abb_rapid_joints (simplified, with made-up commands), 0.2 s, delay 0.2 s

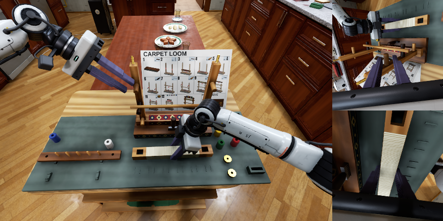R joints 47 27 -67 92 -116 75 -36, 435 -30 33, -1 34 -94, -100 -4 0, 40. L joints 80 47 -73 82 -62 73 -144, 538 126 292, 2 -70 -71, -8 71 -70, 28. Torso joints 406. Base. Head 0 49. Camera 148 0 612, 66 0 -75, 0 -100 0
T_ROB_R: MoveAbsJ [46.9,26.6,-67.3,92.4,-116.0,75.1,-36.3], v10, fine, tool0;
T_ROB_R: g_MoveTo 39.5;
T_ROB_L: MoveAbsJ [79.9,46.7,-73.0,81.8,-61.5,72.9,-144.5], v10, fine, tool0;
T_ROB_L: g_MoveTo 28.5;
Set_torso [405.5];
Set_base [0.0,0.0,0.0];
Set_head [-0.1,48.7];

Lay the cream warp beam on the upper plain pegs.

T_ROB_R: MoveAbsJ [46.8,26.6,-67.4,92.3,-116.1,74.9,-36.3], v10, fine, tool0;
T_ROB_R: g_MoveTo 27.7;
T_ROB_L: MoveAbsJ [79.3,59.4,-77.8,88.6,-62.2,72.3,-126.0], v400, fine, tool0;
T_ROB_L: g_MoveTo 43.5;
